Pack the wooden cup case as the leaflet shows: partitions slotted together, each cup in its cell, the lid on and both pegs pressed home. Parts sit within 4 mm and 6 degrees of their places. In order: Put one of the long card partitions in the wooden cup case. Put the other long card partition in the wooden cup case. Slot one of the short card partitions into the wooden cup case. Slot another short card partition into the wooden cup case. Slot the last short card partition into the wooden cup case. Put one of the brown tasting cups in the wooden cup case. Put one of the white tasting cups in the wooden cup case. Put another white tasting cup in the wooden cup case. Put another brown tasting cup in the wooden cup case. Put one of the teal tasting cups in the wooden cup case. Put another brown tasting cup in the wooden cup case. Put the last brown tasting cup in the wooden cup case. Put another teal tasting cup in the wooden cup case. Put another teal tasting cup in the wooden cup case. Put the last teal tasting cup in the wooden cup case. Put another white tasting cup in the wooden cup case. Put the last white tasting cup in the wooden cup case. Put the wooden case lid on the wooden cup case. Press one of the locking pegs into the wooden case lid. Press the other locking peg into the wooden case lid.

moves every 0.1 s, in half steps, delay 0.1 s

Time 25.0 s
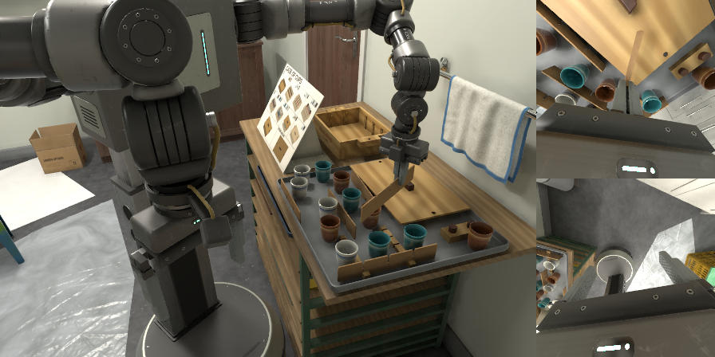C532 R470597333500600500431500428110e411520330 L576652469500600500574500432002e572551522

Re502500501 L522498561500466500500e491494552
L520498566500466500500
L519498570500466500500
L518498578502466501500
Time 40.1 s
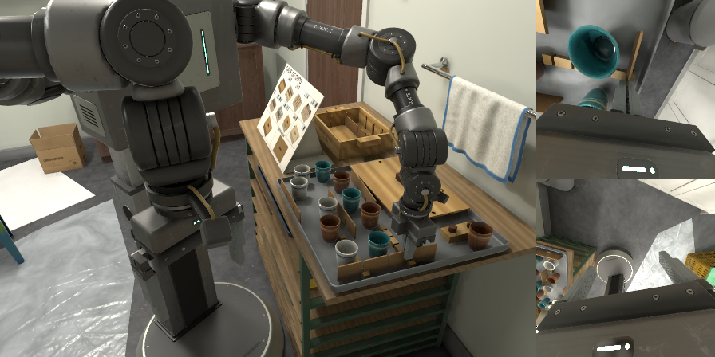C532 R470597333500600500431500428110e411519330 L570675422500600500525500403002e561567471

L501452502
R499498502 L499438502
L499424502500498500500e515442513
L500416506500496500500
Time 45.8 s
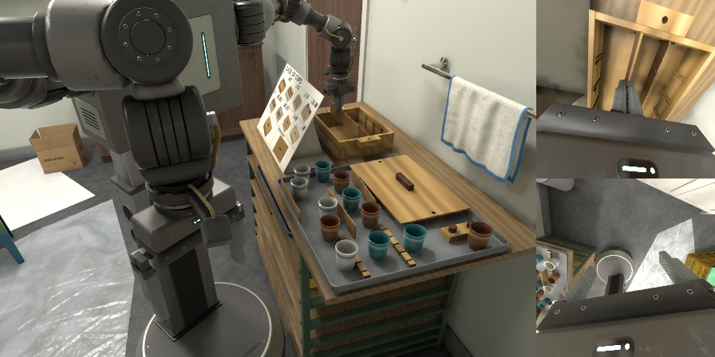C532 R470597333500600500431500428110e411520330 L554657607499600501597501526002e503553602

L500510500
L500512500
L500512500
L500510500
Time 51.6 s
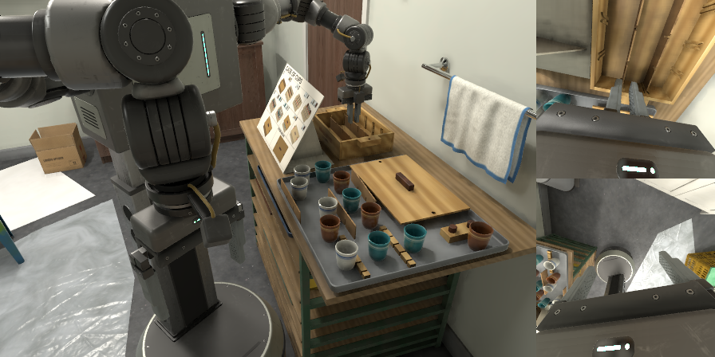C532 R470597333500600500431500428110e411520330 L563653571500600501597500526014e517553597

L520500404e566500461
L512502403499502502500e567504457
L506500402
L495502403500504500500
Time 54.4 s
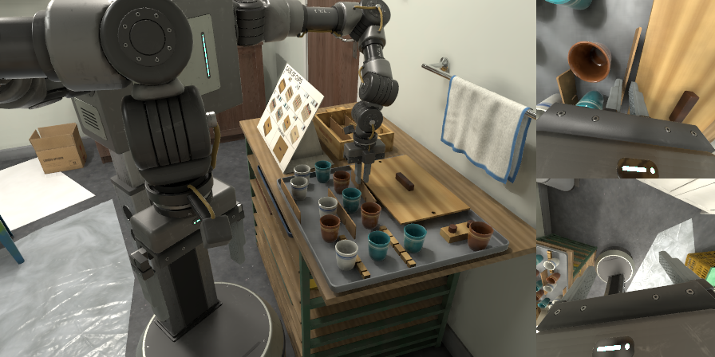C532 R470597333500600500431500428110e411520330 L557671502499600500598501518014e564562548

L500510500
L501504498
hold
L500500500
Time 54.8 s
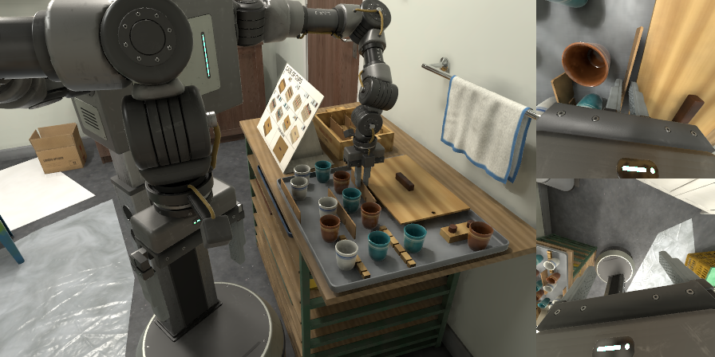C532 R470597333500600500431500428110e411520330 L557674502499600500598501518014e564563547

hold
L500500500500500500486
hold
hold
hold
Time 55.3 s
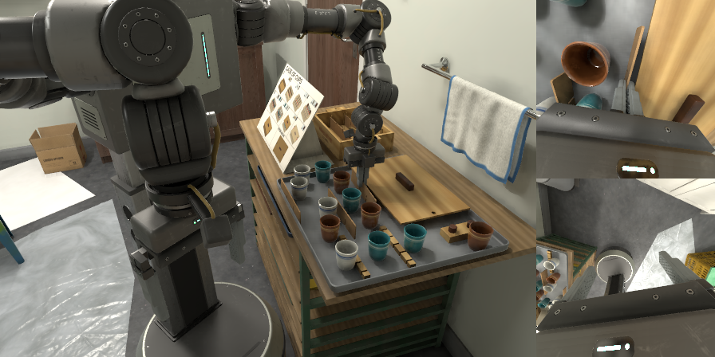C532 R470597333500600500431500428110e411520330 L558674501499600500598501518002e564563547

hold
hold
L500486500
L500472500
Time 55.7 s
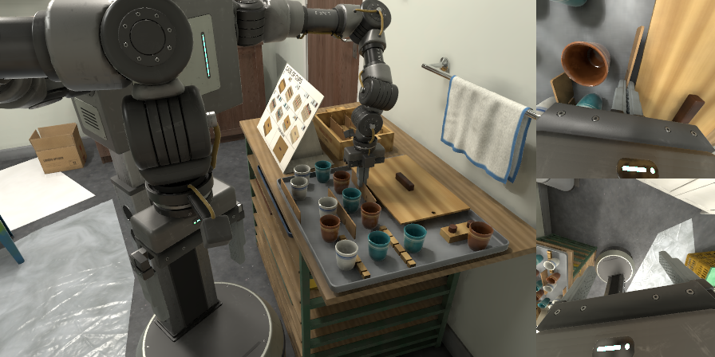C532 R470597333500600500431500428110e411520330 L558674502499600500598501518002e564563547

L500456500
L499440502e495468517
L499426502500502500500
L502420507500506500500
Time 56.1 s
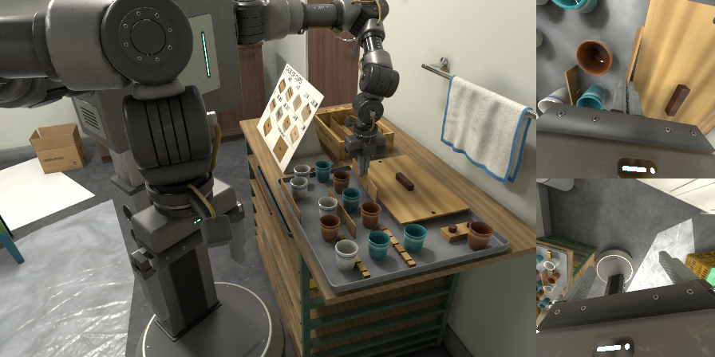C532 R470597333500600500431500428110e411520330 L558661502500600500598500517002e563556552

L512438524502516501500
L519466541502528501500
L524486547500534500500
L525496549500534500500
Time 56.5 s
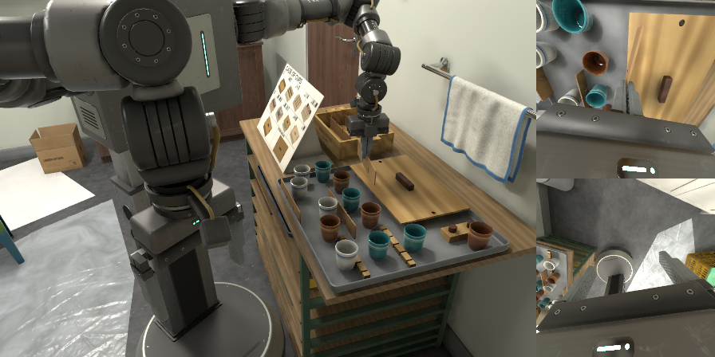C532 R470597333500600500431500428110e411520330 L561651508500600500600500502002e559553559

L526500547500534500500
L526498547500534500500
L526498547501534498500
L524498547501534498500
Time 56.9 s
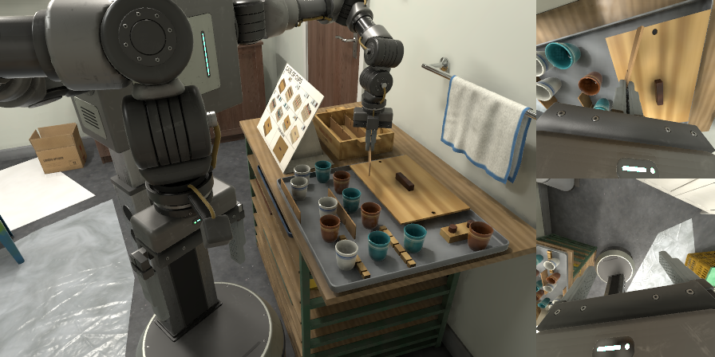C532 R470597333500600500431500428110e411520330 L566651518499600500597501477002e553553568

L524500547500534500500
L524500547500534500500
L523498549501534498500
L521498550501534498500e476508526
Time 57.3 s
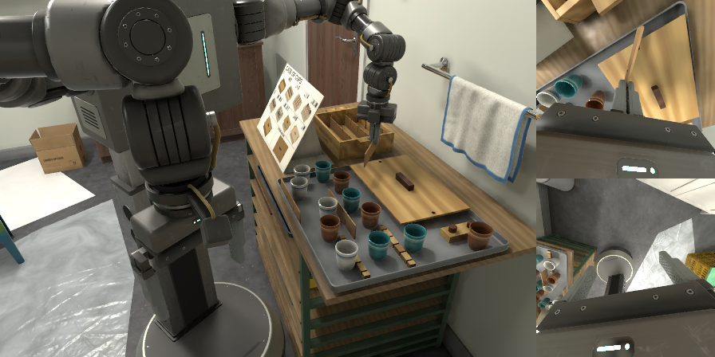C532 R470597333500600500431500428110e411520330 L571651528500600500588500453002e547553575

L520500554500534500500e474508526
L520500558500534500500e474506524
L519500564500534500500e472504525
L512500570502534499500
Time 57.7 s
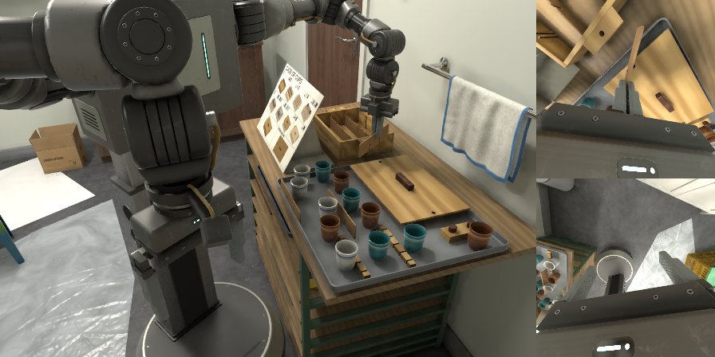C532 R470597333500600500431500427110e411520330 L576651542500600500571500429002e540554582

L508500578501532498500
L504500585500532500500
L497502589500528500500
L488502590502522501500e451504531
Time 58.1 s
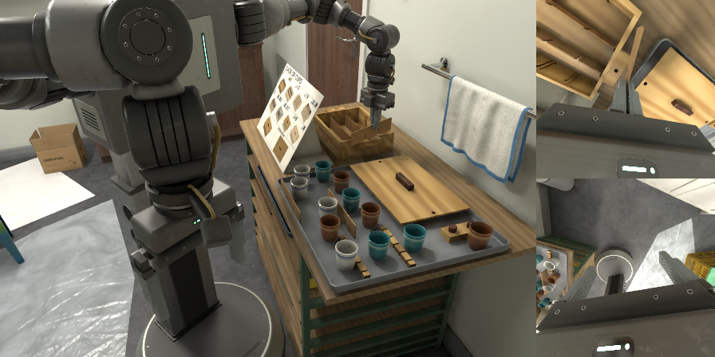C532 R470597333500600500431500428110e411520330 L577651560500600500553500415002e532554589

L482502589501516498500
L480502588501514498500
L477500591500514500500
L478498587500514500500
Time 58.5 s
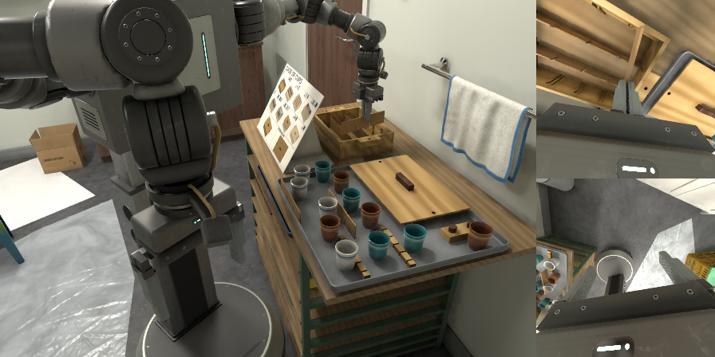C532 R470597333500600500431500428110e411520330 L573652577500600500544500410002e523554594

L478498587502514501500e466498517
R500500500 L478498587502512501500
L480502582500512500500
L482504574501512498500
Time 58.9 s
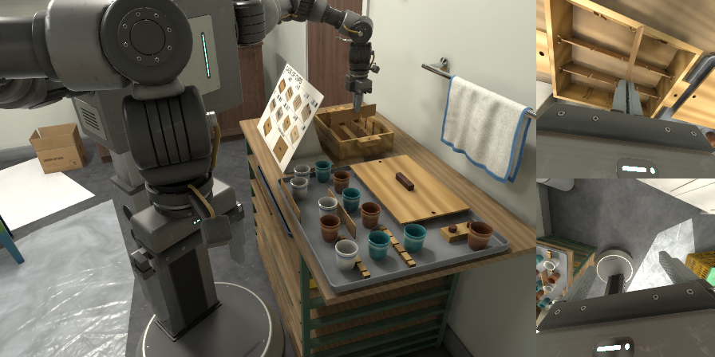C532 R470597333500600500431500428110e411520330 L568651598500600500533500406002e515552598

L483502566501510498500
L483498558500508500500
L484500547502506501500
L489504536502504501500
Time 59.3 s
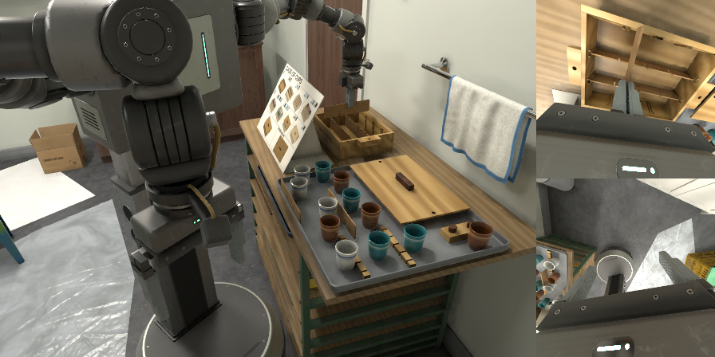C532 R470597333500600500431500428110e411520330 L565652610500600500527500404002e513551599

L494510521
L498512508500502500500
L499508502
L500502500
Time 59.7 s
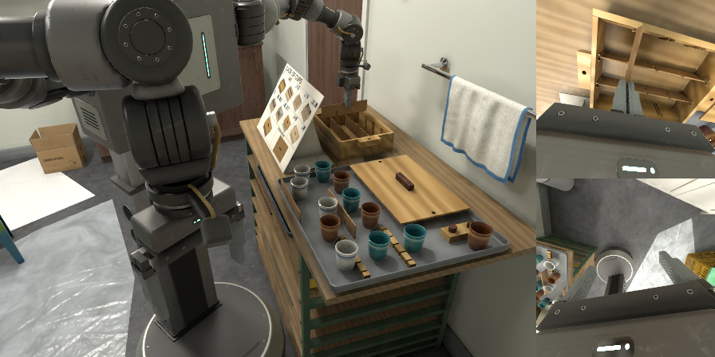C532 R470597333500600500431500428110e411520330 L564654614500600501525501403002e514551599

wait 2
L500500500
L498506499
L498510499e498514501
L498512499e498512499
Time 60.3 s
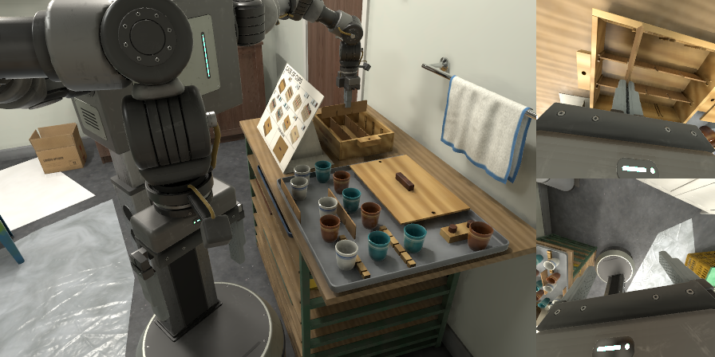C532 R470597333500600500431500428110e411520330 L564655614500600501525501403002e514552599

L500510500e502508499
L501510498
L499510498
L498510499
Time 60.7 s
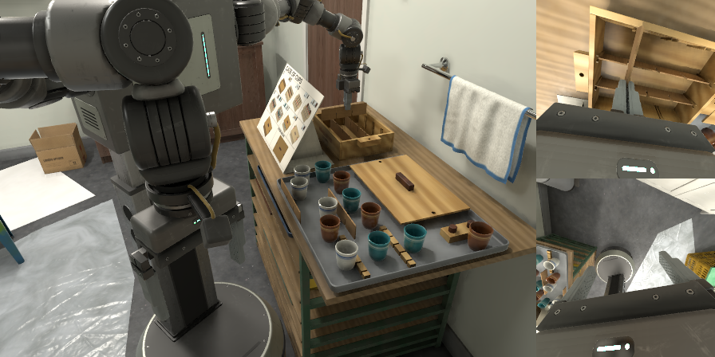C532 R470597333500600500431500428110e411520330 L564657614500600501525501403002e514554598

L500512500
L500512500
L500512500
L500512500
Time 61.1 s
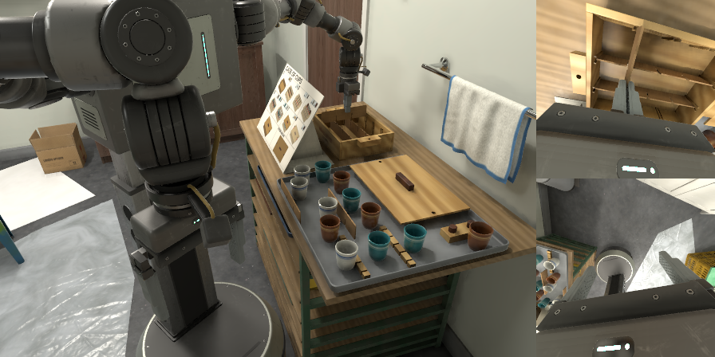C532 R470597333500600500431500428110e411520330 L564659613500600501525501403002e515555598

L500510500
L500510500
L500512500
L500512500
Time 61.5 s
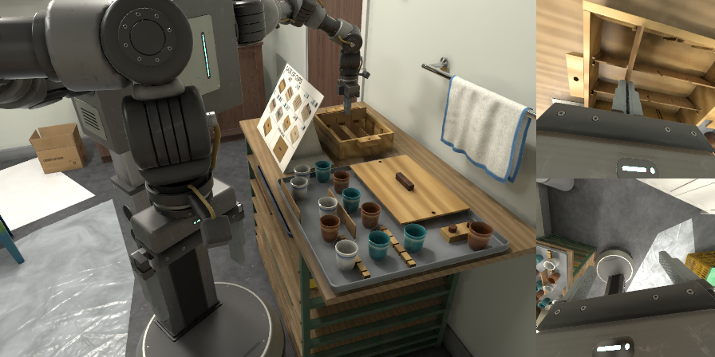C532 R470597333500600500431500428110e411520330 L564662613500600500526500403002e516556598

L500512500
L500510500
L500510500
L498510499
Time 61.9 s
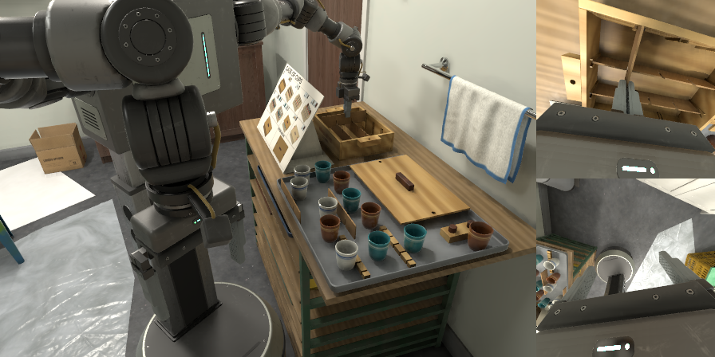C532 R470597333500600500431500428110e411520330 L564665613500600501526501403002e517558597

L498510499
L500512500
L500512500
L500510500
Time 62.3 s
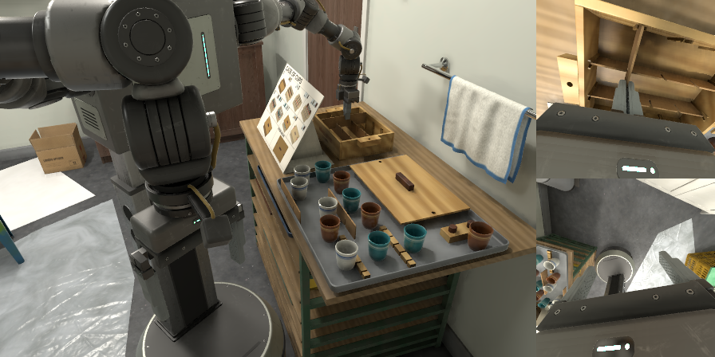C532 R470597333500600500431500428110e411520330 L564667613500600501526501403002e518559596

L500508500
L500508500
L500510500
L500510500
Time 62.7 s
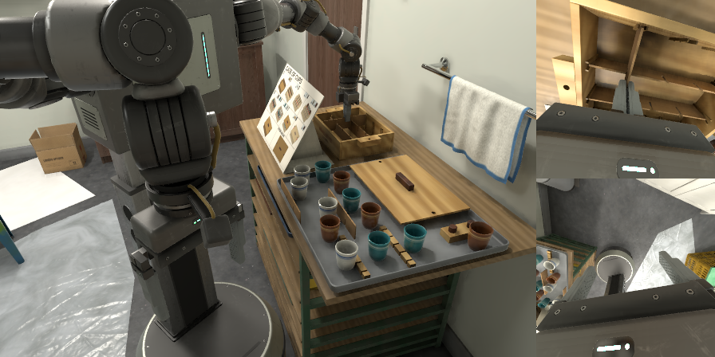C532 R470597333500600500431500428110e411520330 L564669613500600501526501403002e519561596

L500510500
L499512502
L499512502
L498508501
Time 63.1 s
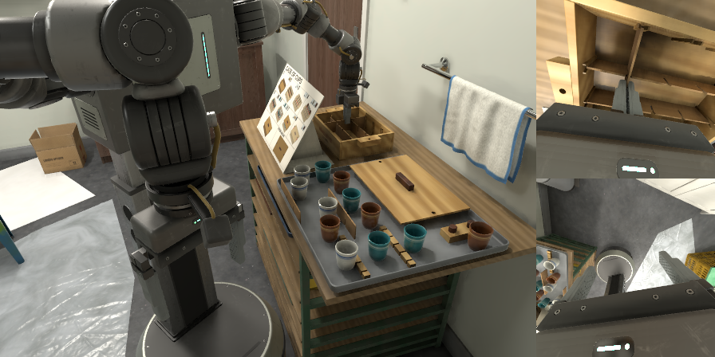C532 R470597333500600500431500428110e411520330 L564672613500600501525501403002e519562595

L498506499
hold
L500502500
hold
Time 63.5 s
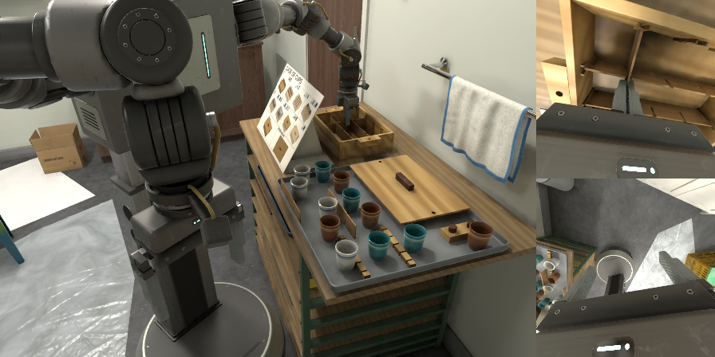C532 R470597333500600500431500428110e411520330 L564673613500600501526501403002e520563595

hold
L500500500500500500514
L499500502500500500511
hold
L500500500
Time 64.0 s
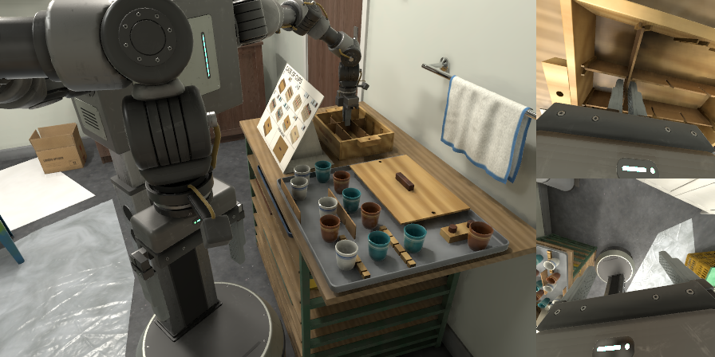C532 R470597333500600500431500428110e411520330 L563673614500600501526501403013e520563595

L501500498
hold
hold
hold
L500486500
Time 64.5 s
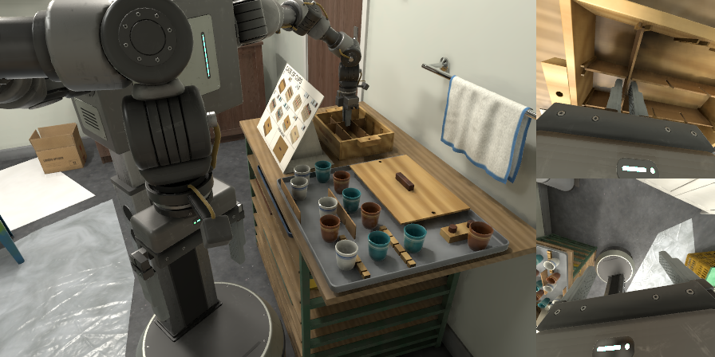C532 R470597333500600500431500428110e411520330 L564673614500600501526501403013e520563595

L502470501
L500454500
L499442498e477470514
L503430484500496500500e473468515
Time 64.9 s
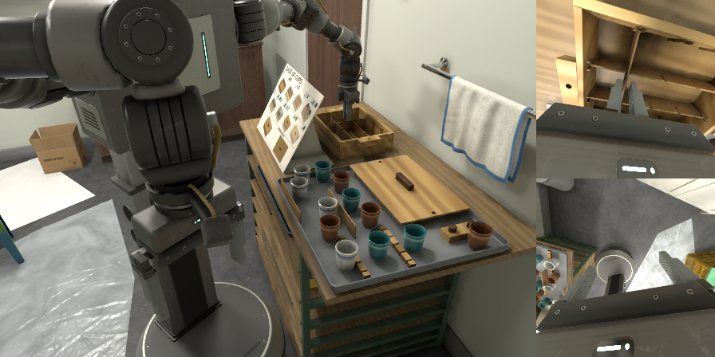C532 R470597333500600500431500428110e411520330 L564666613500600501526501403013e518559596

L506430464498490499500
L511454436498484499500
L515482415499478502500
L520498404499476502500
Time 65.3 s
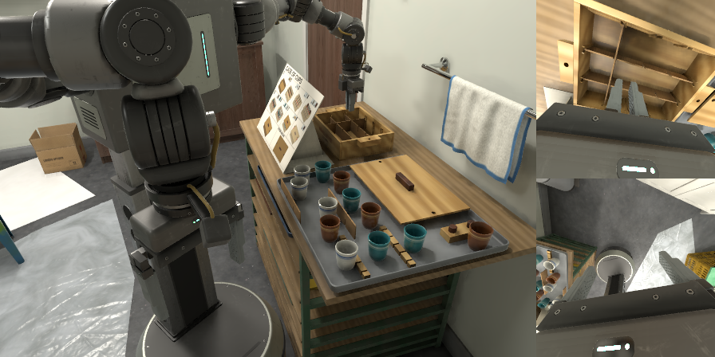C532 R470597333500600500431500428110e411520330 L565654604501600500534500406013e513553599

L521502400500476500500e524516490
L518500405500478500500e524516488
L513498406500478500500e529514486
L513498408500476500500
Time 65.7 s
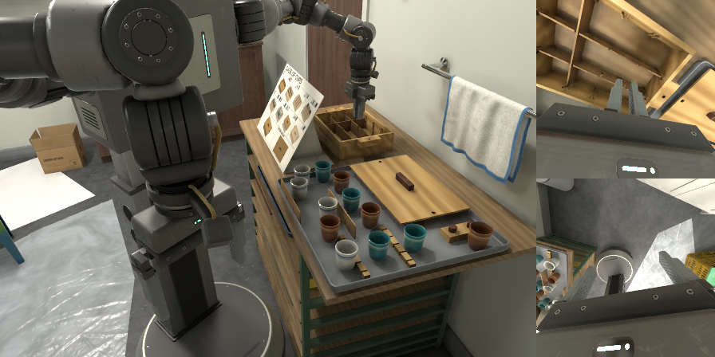C532 R470597333500600500431500428110e411520330 L570654583501600501550501413013e517555597

L513500408498476501500
L513500406498476501500
L509500405500476500500
L502500402500474500500
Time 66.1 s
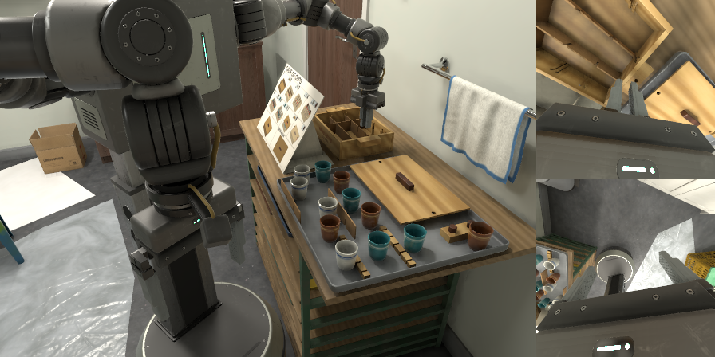C532 R470597333500600500431500428110e411520330 L572654563500600501565500424013e526556592

L494498402500470500500
L486498406498468499500
L476498412498468499500
L467500415499466502500
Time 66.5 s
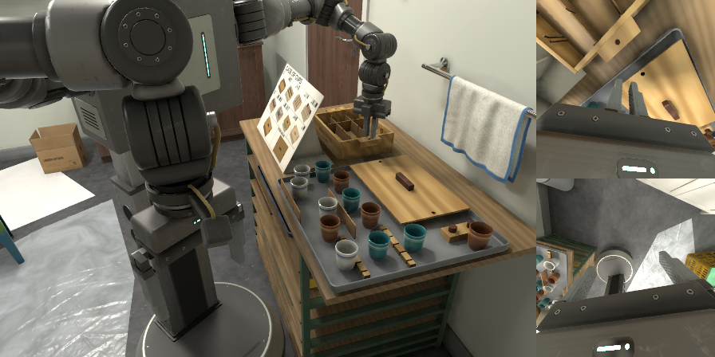C532 R470597333500600500431500428110e411520330 L571654542501600501580500440013e537555585

L462500416499464502500
L455502420500464500500
L447502424500464500500
L444502427498464501500
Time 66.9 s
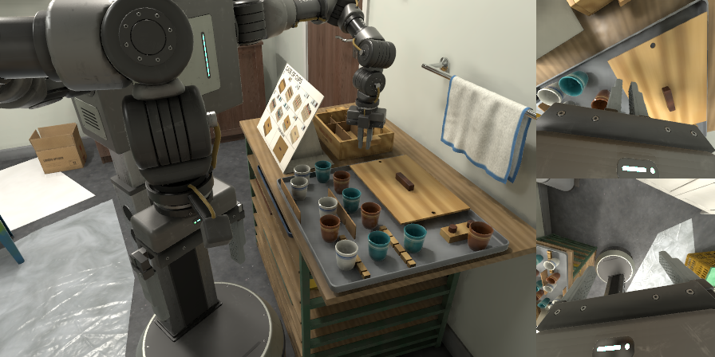C532 R470597333500600500431500428110e411520330 L562654524500600501593500463013e547554575

L444504429498466501500
L446504428500466500500
L445504425500464500500
L445504425499464502500
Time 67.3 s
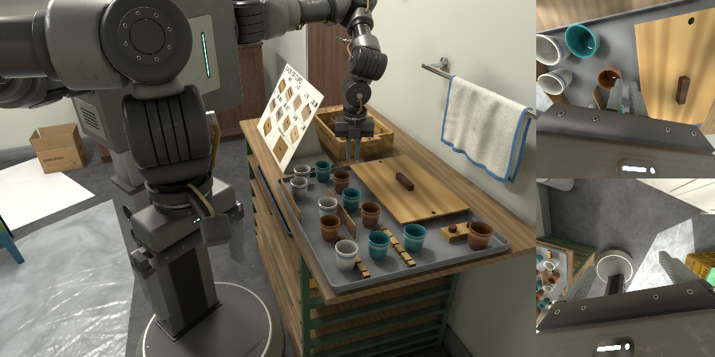C532 R470597333500600500431500428110e411520330 L548655506500600501600500492013e560555557

L443504425499464502500
L447502432500466500500
L453502440500470500500
L462510451499476502500
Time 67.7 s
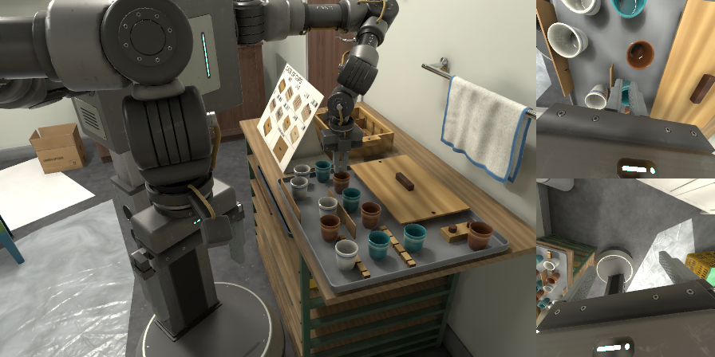C532 R470597333500600500431500428110e411520330 L538656493500600501599500514013e567557540

L470522462499482502500
L483530478498490499500
L492534491498496499500
L498528499
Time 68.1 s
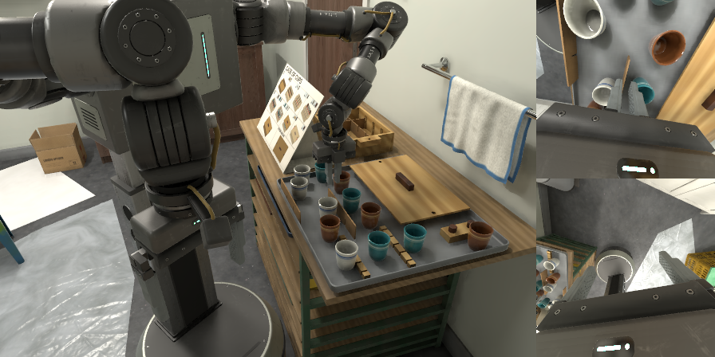C532 R470597333500600500431500427110e411520330 L533661486500600500597500525013e570562526

L500520500
L500512500500500500500
hold
hold
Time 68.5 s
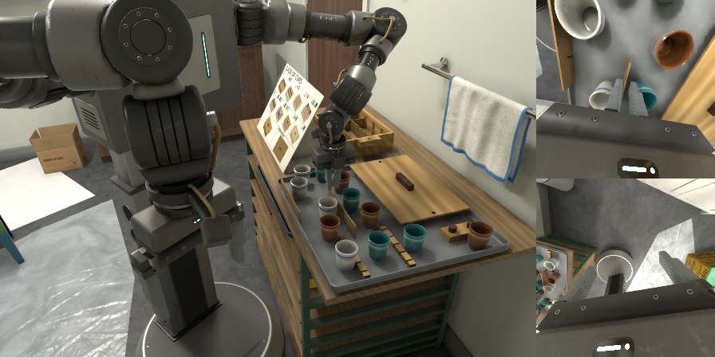C532 R470597333500600500431500427110e411520330 L533665486500600500597500526013e570566525

hold
L499504502
L499510502
L501518502
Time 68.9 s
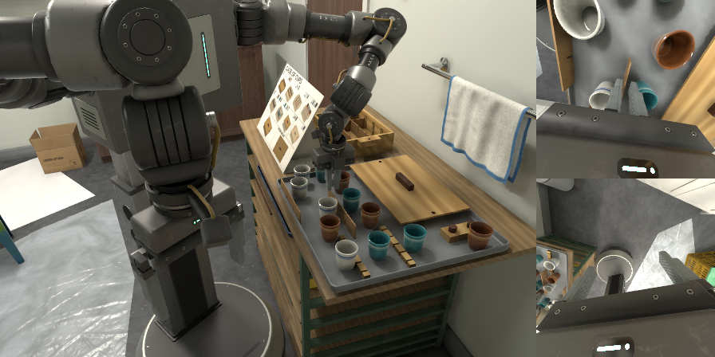C532 R470597333500600500431500428110e411520330 L533666486500600500597500526013e570566525

L502524501
L502526501e499512496
L499526502
L499522502
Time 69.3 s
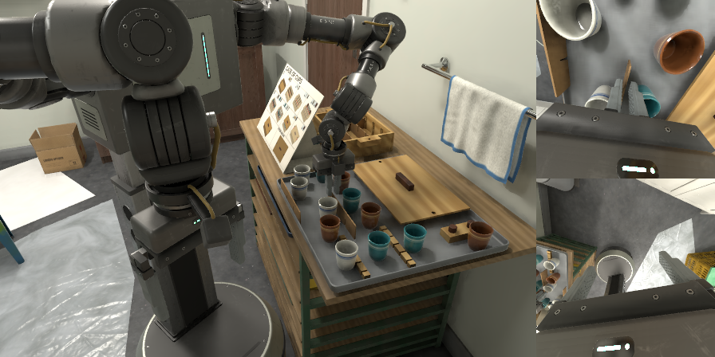C532 R470597333500600500431500428110e411520330 L533671486500600500597500525013e569569525

L498516499
L501512498
L500510500
hold
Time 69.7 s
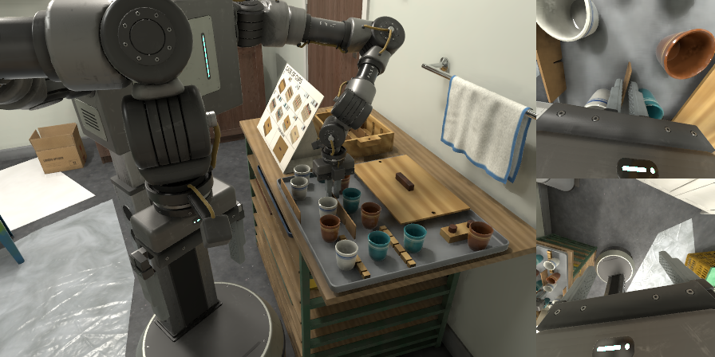C532 R470597333500600500431500428110e411520330 L533674486500600500597500526013e569571525

hold
hold
L500500500500500500487
hold
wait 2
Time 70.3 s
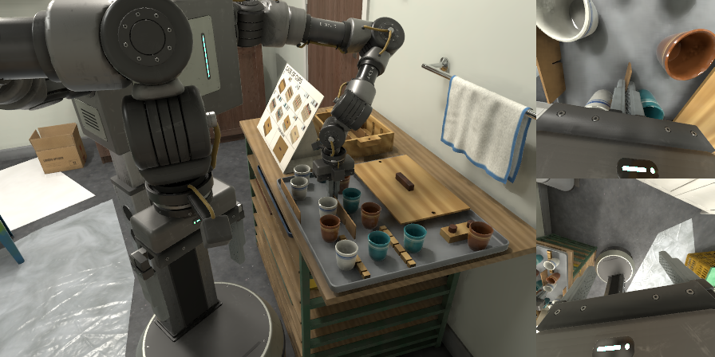C532 R470597333500600500431500428110e411520330 L533675486500600500597500525003e569572525

hold
hold
L500486500
L500472500
L500458500
